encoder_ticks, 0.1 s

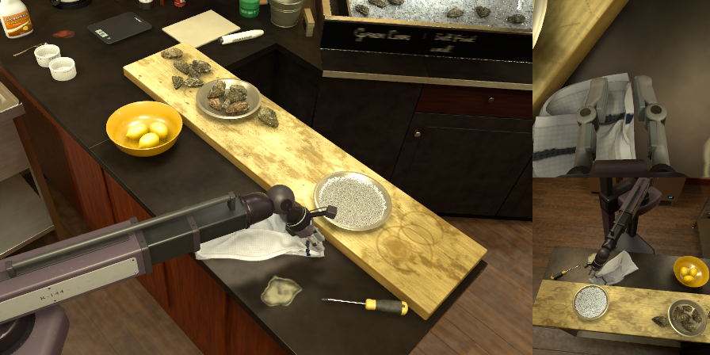R joints 63 95 103 -22 -58 -142, 353 -722 16, -4 -62 -79, -100 7 0, 21. Torso joints 670. Camera -454 -525 1093, 69 -3 -72, 2 -100 6
2761,95,103,1795,1386,429,21,670

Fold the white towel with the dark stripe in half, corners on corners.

2784,108,115,1890,1330,326,0,670
